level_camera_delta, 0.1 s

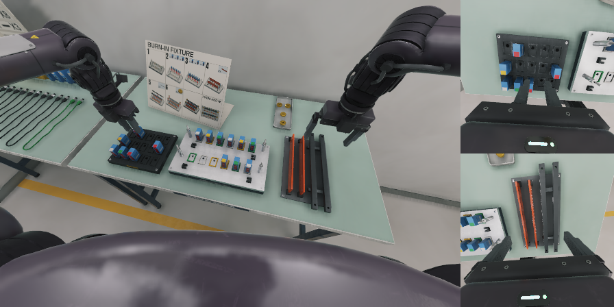R 302 404 317, 0 100 0, 97 0 -24, 110. L -359 454 402, 1 100 0, 97 0 -24, 31. Base. Camera 604, 0 84 54, 100 0 0

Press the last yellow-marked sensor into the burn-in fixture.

R500500500 L456501513500500501500
